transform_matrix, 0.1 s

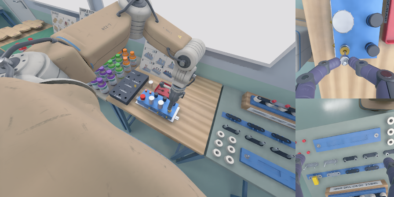R 452 -433 275, 0 0 -100, 0 100 0, 126, tips 0 -74 146, 0 74 147. L 370 161 86, 0 0 -100, 98 22 0, 11, tips 0 14 146, 0 -14 147. Base. Head 44 55. Camera 69 49 579, 41 40 -82, 70 -72 0
right matrix: -1.000 0.000 -0.003 0.452 0.000 1.000 0.001 -0.433 0.003 0.001 -1.000 0.275; gripper: 0.126; thumb: 0.000 -0.074 0.146; index: 0.000 0.074 0.147
left matrix: -0.222 0.975 -0.003 0.370 0.975 0.222 0.002 0.161 0.002 -0.002 -1.000 0.086; gripper: 0.011; thumb: 0.000 0.014 0.146; index: 0.000 -0.014 0.147
base: 0.000 0.000 0.000
head: 0.769 0.961

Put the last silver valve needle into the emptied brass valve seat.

right matrix: -1.000 0.000 -0.002 0.452 0.000 1.000 0.000 -0.433 0.002 0.000 -1.000 0.275
left matrix: -0.222 0.975 -0.003 0.370 0.975 0.222 0.001 0.162 0.002 -0.002 -1.000 0.083; gripper: 0.000; thumb: 0.000 0.009 0.145; index: 0.000 -0.007 0.144
